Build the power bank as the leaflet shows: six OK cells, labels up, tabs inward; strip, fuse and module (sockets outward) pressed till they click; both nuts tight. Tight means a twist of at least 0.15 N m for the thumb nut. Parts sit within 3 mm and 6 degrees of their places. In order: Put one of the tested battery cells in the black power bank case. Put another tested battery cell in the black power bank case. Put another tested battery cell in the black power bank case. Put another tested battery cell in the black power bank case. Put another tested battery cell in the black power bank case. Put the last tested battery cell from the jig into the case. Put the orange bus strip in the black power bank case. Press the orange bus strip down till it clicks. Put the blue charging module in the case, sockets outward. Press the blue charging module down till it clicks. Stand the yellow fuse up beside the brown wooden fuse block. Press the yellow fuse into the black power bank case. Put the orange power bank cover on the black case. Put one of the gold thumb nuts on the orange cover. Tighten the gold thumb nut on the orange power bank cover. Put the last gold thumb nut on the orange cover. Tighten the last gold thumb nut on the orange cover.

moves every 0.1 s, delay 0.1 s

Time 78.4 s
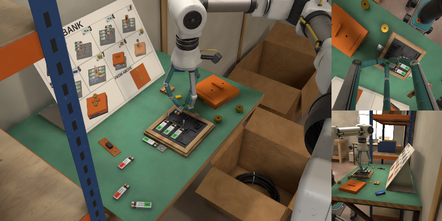C541 R515668446500600499438500422014t500488698i511507699m487508699e598603475

R500515495
R500513496
R499510497
R499507497
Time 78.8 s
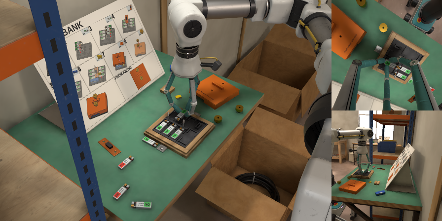C541 R515673445500600499438500422014t500488698i511507699m487508699e598605475

hold
R500502498
hold
hold
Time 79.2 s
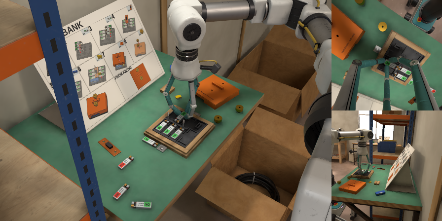C541 R515674445500600499438500422014t500488698i511507699m487508699e598606475

hold
hold
R501499499t500502500
R501498500
R502498500t500503499
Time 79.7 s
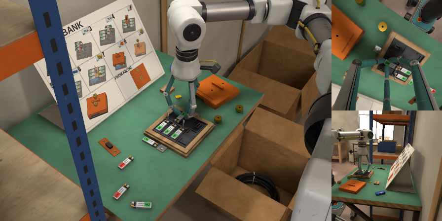C541 R515674445500600499438500422014t500488699i511507699m487508699e598606475

R501499500e504497500
R501500500
hold
R500501499
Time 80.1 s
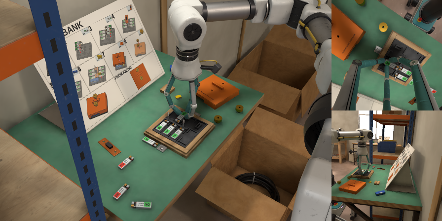C541 R515675445500600499438500422014t500488699i511507699m487508699e599605475

R501501499
hold
R501501499
hold
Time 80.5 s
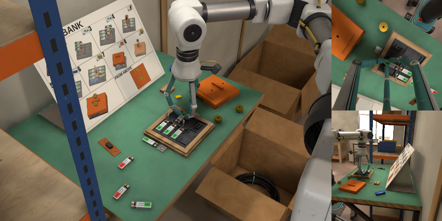C541 R515675445500600499438500422014t500488699i511507699m487508699e599605475

hold
Rm517495493
hold
hold
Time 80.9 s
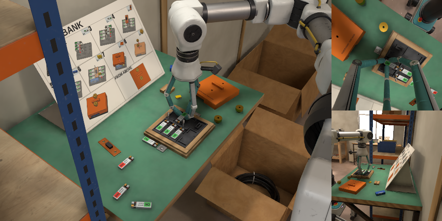C541 R515675445500600499438500422014t500488699i511507699m487508699e599605475

R500499498501500500500
R500500498t500502499
hold
R500500498500501500500
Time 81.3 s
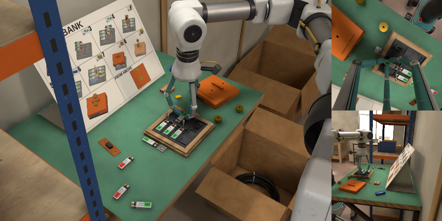C541 R515675445500600500438500422014t500488698i511506699m487508699e599605475

Ri483497494
hold
hold
Rt500501500i491499498m509498498
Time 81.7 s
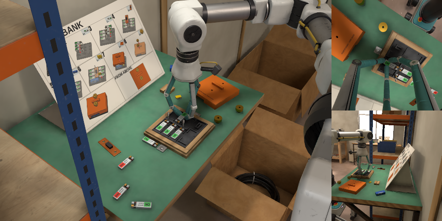C541 R515676445500600500437500422014t500488698i511506699m487507699e599605475

Rt500501500i500500501m500500501
Rt500499500i501501500m499501500
Rt500498500i502501500m499501499
Rt500497500i501501499m498501499
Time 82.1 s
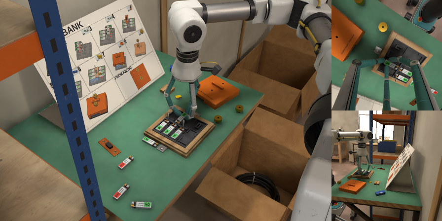C541 R515676445500600500437500422017t500487699i513507699m486508699e599605475

Rt500497500i502502500m498502500
Rt500495500i506504500m495503500
Rt500495501i507505501m494504501
Ri508505501m494504501
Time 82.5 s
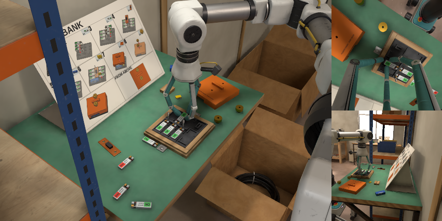C541 R515676445500600500437500422023t500481699i514509698m484509698e599605475

Rm495503502
Rt500499500i500500501m499501501
Ri498498500m502499500
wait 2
R500498499i499500500m501499500
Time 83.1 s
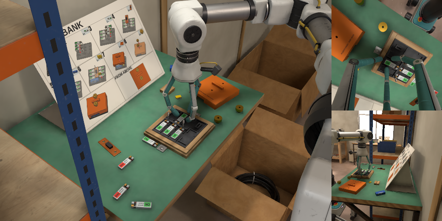C541 R515676445500600500437500422031t500479699i519511699m481511700e599605475

hold
R500497499
hold
hold
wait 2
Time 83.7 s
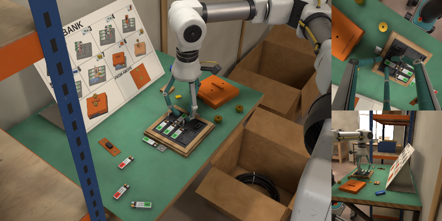C541 R515675445500600500437500422030t500479699i518511699m481511700e599605475

R500497498t500495500i504502500m496502500
R500495498
R500490498m497502500
R501486499
R501482499
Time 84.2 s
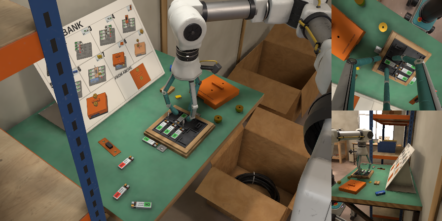C541 R515674445500600500437500422039t500474699i522513700m477513700e599605475

R501479500
R500478498
R498479495
R496482487500497500500
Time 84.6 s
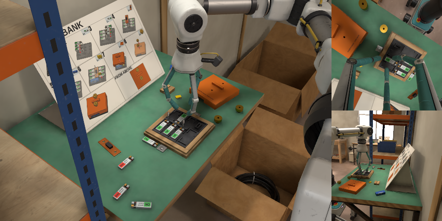C541 R515668445500600500437500422039t500474699i522513700m477513700e599603475

R493486479500494500500
R489490471500491500500
R487493465501490500500
R485496461500489500500
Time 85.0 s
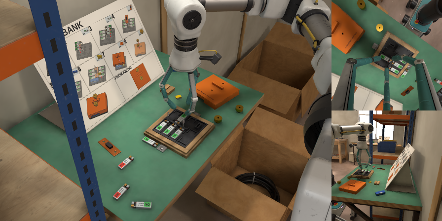C541 R513664439500600500442500418039t500474699i522513700m477513700e594602475

R484497459500489500500e469495498
R484498459500489500500
R485498459500489500500
R485499458500489500500
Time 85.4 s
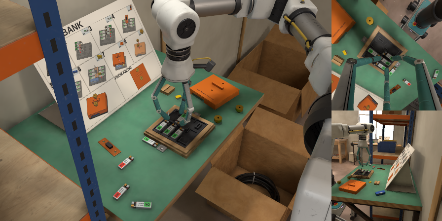C541 R508663427500600500452500412039t500474699i522513700m477513700e583600474

R486500458500490500500
R486502458500490500500
R486503458500491500500
R486503457500491500500
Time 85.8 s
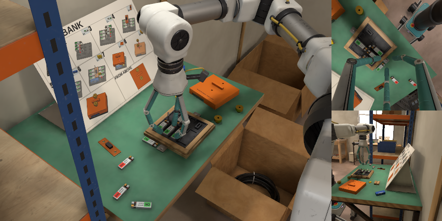C541 R504663416500600500461500408039t500474699i522513700m477513700e571600472

R486503457500491500500
R486503456499491501500
R486503457499491501500e464500484
R486503457499491500500e464499483
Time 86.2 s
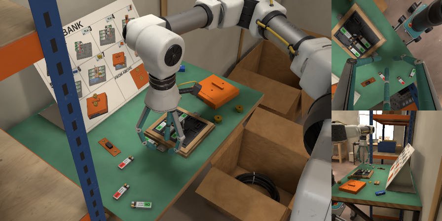C541 R498665401500600500472500404039t500474699i522513700m477513700e558600467

R486503458500492500500
R485504458500492500500
R485505458500492500500
R486506459500491500500
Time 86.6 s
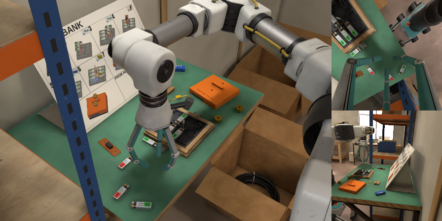C541 R494666388500600500481500402039t500474699i522513700m477513700e545599461

R486506459500491500500
R486506461500491501500
R487506463500491501500
R489508469
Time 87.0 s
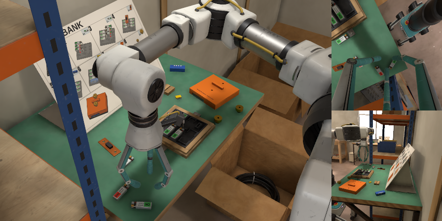C541 R489668376500600500491500400039t500474699i522513700m477513700e534600453

R492510476
R494513483
R496515488499499500500
R498515492
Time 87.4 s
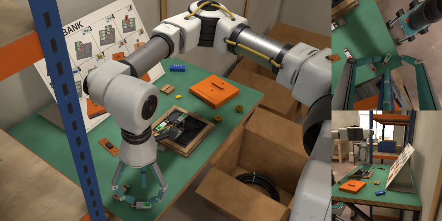C541 R486672369500600500495500400039t500474699i522513700m477513700e527602447

R498514495
R499511496
R499507497
hold
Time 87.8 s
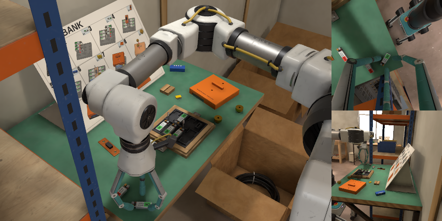C541 R485676367500600499495500400039t500474699i522513700m477513700e526605446

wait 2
R500500499
R500501499
R500502499
R500503499
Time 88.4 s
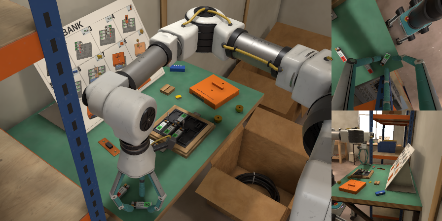C541 R485677367500600499495499400039t500474699i522513700m477513700e526605446

R500504499
R500505499
R500506499
R500505499
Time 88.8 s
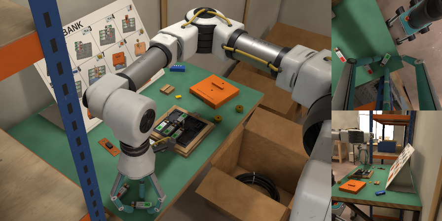C541 R485679367500600499495499400039t500474699i522513700m477513700e526606446

R501504499
hold
R501501499
hold
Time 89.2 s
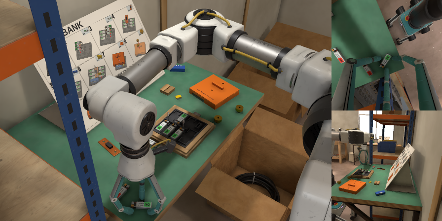C541 R485680367500600499495499400039t500474699i522513700m477513700e526607446

R500500499
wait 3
Rm499500500
R500500499
hold
Ri501500500
hold
hold
Rt500505500i496498500m504497500
hold
Rt500505500i496498500
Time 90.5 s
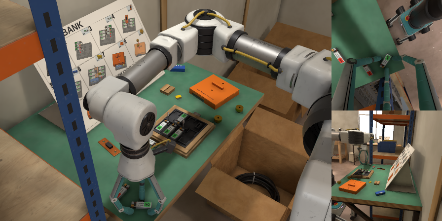C541 R485680367500600499495499400038t500475699i522513699m478513699e526607446

Rt500505500i496498500m504498500
Rt500505500i496497500m504498500
Rt500505500i496497500m504498500
Rt500505500i496497500m504498500
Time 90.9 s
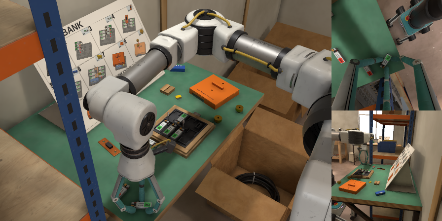C541 R485680368500600499495499400026t500482700i517510699m483510699e526607446

Rt500501500i496497500m504497500
Ri501500500m504497500
Ri501500500m504496500
R500501499m505496500
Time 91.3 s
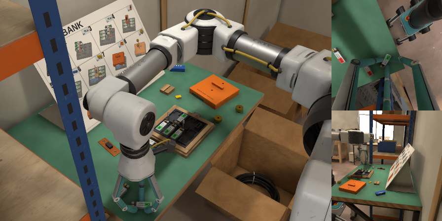C541 R485680368500600500495500400021t500482700i514509700m486509700e526607446

Rt500503499i497498499m503498499
Rt500508498i492495497m507495497
Rt500512496i487492495m512492494
Rt500513496i488492496m513491495
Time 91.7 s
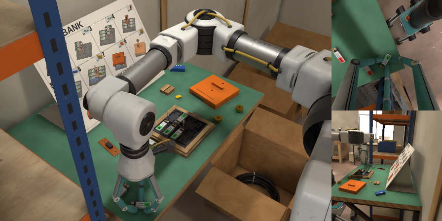C541 R485680368500600499495499400019t500482700i513508699m488508700e526607446

Ri491492496
Ri495493497m505491497
hold
hold
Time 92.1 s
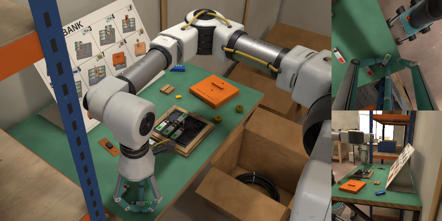C541 R485681368500600500495500400011t500483699i506507697m495507698e526607446

R502499499i496492497
R502497499
R502494500
R502490500i496492498m504490497
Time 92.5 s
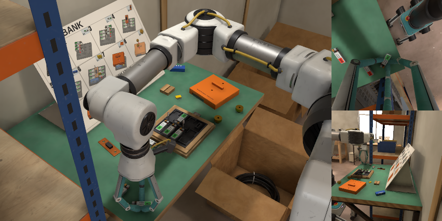C541 R485680368500600500495500400011t500483699i506507697m495507697e526607446

R502486501
R503484501
R504483504
R506484508501499500500i496491497m503489497
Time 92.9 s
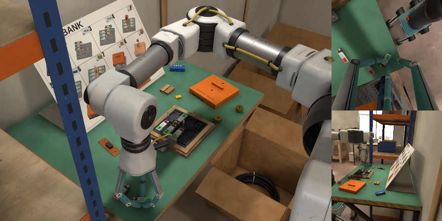C541 R486676369500600499495499400011t500483699i507507697m495507697e527605447

R509485514501496500500
R513487521500492500500
R517488527500490500500
R519488531500488500500i497492498
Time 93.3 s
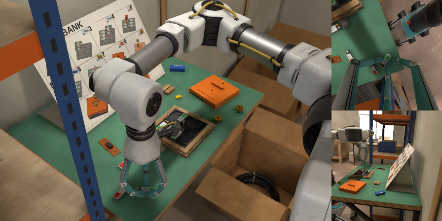C541 R489672373500600500500500400011t500482700i506506697m495506697e530603450

R520488533500488500500e536493526
R520488533501488500500
R521488534501488499500i498491498m502489498
R521489533501488499500
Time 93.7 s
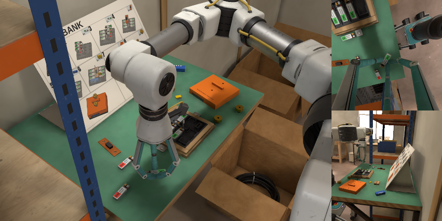C541 R495669384500600500513500401011t500482700i507506697m495506697e541601458

R521489534500488499500
R521489533500488500500
R521490533500487500500
R520492533501486500500
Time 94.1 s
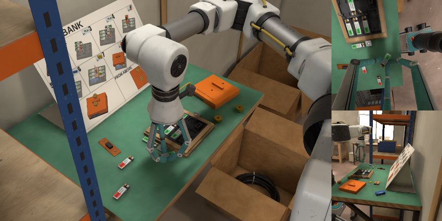C541 R501665395500600500526500403011t500482700i507506697m494506698e553600465

R520494535501484499500
R520495537501483499500
R520496538500483499500
R519497538500482500500
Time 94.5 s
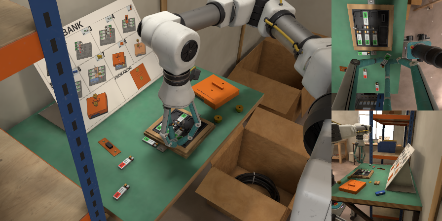C541 R507664405500600500540500408011t500482700i507506697m494506698e566601470

R519497537500482500500t500514495i499492498m501489497
R518497537501482500500
R518497537501482500500
R518497538501482500500
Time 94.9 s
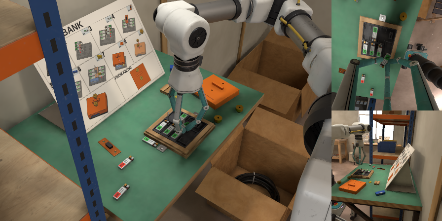C541 R513663419500600500559500419011t500482699i507506697m494506697e580602474

R517498536500482500500e545501503
R516499534500483500500
R512503529501486500500t500513496i494494497m508493496
R508508523501491500500
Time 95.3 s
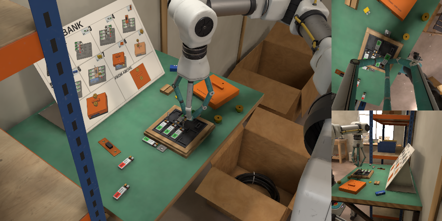C541 R519663431500600500574500432011t500482699i507506697m494506697e593603475

R503513515
R499515509m506492497
R497516505500499500500
R496516502
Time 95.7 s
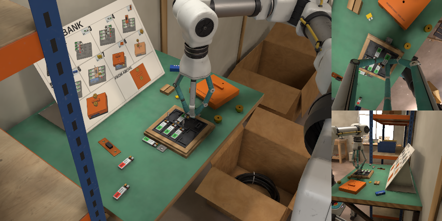C541 R520667436500600500577500437011t500482699i506506697m495507697e599604475

R497514500
R497512498
R498511497
R498509497i494493497m505491497
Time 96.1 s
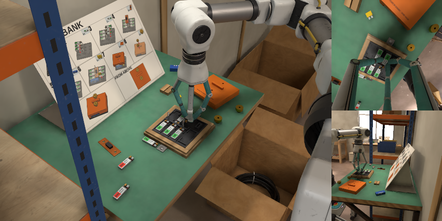C541 R519672437500600500578500437011t500482699i506506697m495507697e598606475

R498507497
R499504498
hold
hold
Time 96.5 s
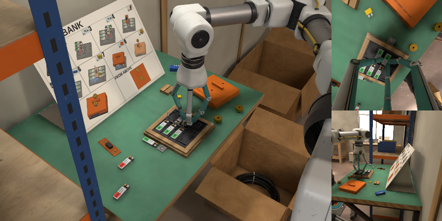C541 R518674436500600500578500437011t500482699i506506697m495507697e598607475

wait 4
R500498498
Ri495492497m505490497
hold
hold
hold
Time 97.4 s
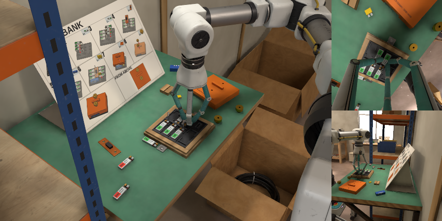C541 R518674436500600500578500437011t500482699i506506697m495506697e598607475

R501499499500499500500
hold
R501500498500498500500
R501501498
R501501499
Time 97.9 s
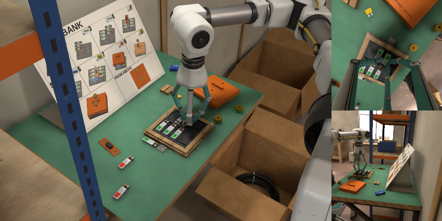C541 R518674436500600500578500438011t500482699i506506697m495506697e598607475

R501501499
R501501499
R501501499
hold
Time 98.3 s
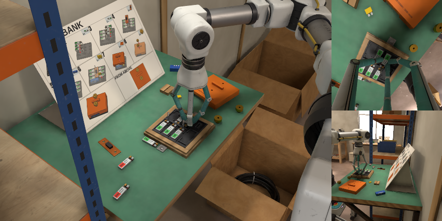C541 R518675436500600500579500438011t500482699i506506697m495506697e598607475

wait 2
Rt500510497i497494498m503492498
Rt500503499i499498499m501497499
Rt500499500i501500500m499500500
Rt500499500i501501500m499501500
Rt500499500i502501500m498501500
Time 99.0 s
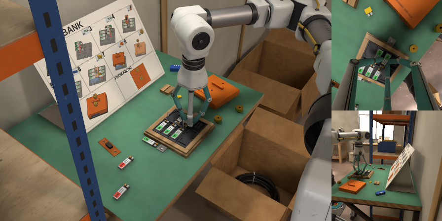C541 R519675436500600500579500438013t500480699i507507697m494507697e598607475

Rt500499500
hold
Rt500499500
hold
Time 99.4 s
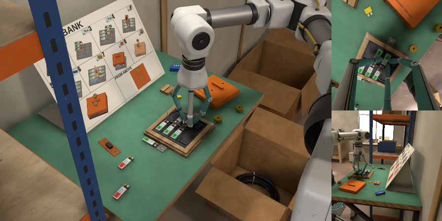C541 R519675436500600500579500438016t500479699i508508697m493508697e598607475

hold
hold
R500498498t500499500
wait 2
R500499499
hold
